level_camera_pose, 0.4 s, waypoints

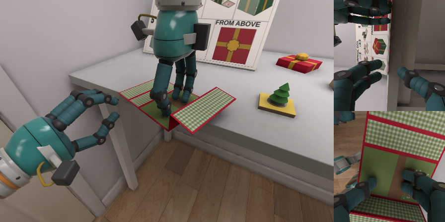R 14 154 230, 0 100 0, 50 0 87, 40, tips 0 -29 145, 12 28 146, -12 27 146. L -115 172 226, 58 0 82, 0 100 0, 24, tips 0 21 145, 12 -20 146, -12 -20 146. Base. Head 8 38. Camera 171, 0 62 79, 100 0 0
R504539308500600500550500587040t500500500i500500500m500500500 L471543306558500582500600500024t500500500i500500500m500500500 B500500500 E500500

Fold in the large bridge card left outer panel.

R504540307500600500550500587044t500497501i500500501m500503501 L476543306569500572500600500024 E499500
